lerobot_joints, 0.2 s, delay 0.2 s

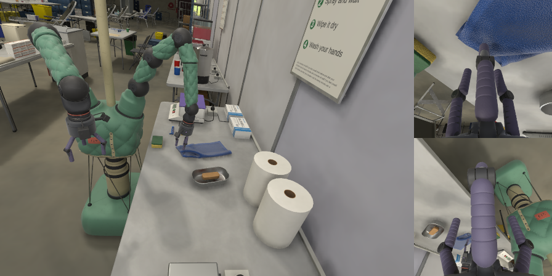R joints -31 51 -2 72 -18 70 39, 571 104 261, 0 0 -100, 0 -100 0, 102. L joints 65 6 16 128 -12 20 123, 175 451 58, 1 -15 -99, 5 99 -15, 48. Torso joints 172. Camera 1212 427 759, -84 14 -52, 8 99 14
{"right_j1.pos": -30.9, "right_j2.pos": 51.4, "right_j3.pos": -1.6, "right_j4.pos": 72.2, "right_j5.pos": -18.3, "right_j6.pos": 69.5, "right_j7.pos": 39.0, "right_grip.pos": 100, "left_j1.pos": 65.0, "left_j2.pos": 6.0, "left_j3.pos": 16.3, "left_j4.pos": 127.6, "left_j5.pos": -12.1, "left_j6.pos": 19.9, "left_j7.pos": 123.2, "left_grip.pos": 47, "t1.pos": 172.3}

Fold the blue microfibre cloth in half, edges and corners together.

{"right_j1.pos": -30.9, "right_j2.pos": 51.4, "right_j3.pos": -1.6, "right_j4.pos": 72.2, "right_j5.pos": -18.3, "right_j6.pos": 69.5, "right_j7.pos": 39.0, "right_grip.pos": 100, "left_j1.pos": 66.9, "left_j2.pos": 14.1, "left_j3.pos": 13.1, "left_j4.pos": 127.3, "left_j5.pos": -4.8, "left_j6.pos": 17.3, "left_j7.pos": 127.1, "left_grip.pos": 46, "t1.pos": 172.4}
